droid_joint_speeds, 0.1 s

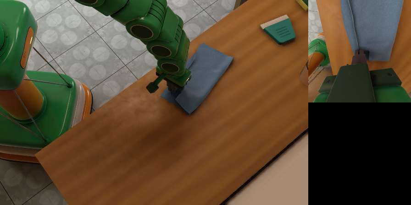R joints 7 15 0 22 0 16 -69, 696 -79 22, 1 0 -100, 89 -46 1, 2. Camera 726 -562 1073, -8 37 -92, 99 11 -4

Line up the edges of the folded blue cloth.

[0.01, -0.01, -0.08, 0.02, 0.06, -0.01, 0.24, 0.97]
